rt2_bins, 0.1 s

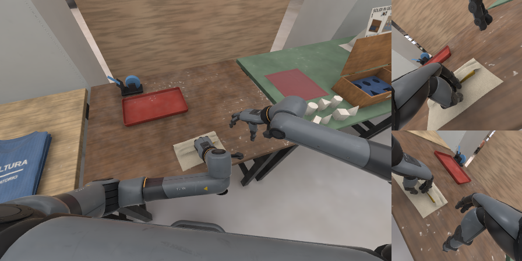R 519 -154 100, 0 0 -100, 66 76 0, 86, tips 17 -5 124, 28 97 124, 6 98 124, -13 41 67. L 450 -1 18, 14 7 -99, -88 -45 -15, 9, tips 17 -35 123, 25 -61 125, 6 -61 125, -13 -40 67. Base. Head 6 54. Camera 122 7 634, 58 6 -81, 10 -100 0

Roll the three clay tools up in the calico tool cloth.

0 128 128 128 128 128 128 26 128 128 128 128 128 128 128 128 128 128 128 128 128 128 128 127 129 128 195 128 128 128 128 128 128 128 128 128 128 128 128 128 128 128 128 128
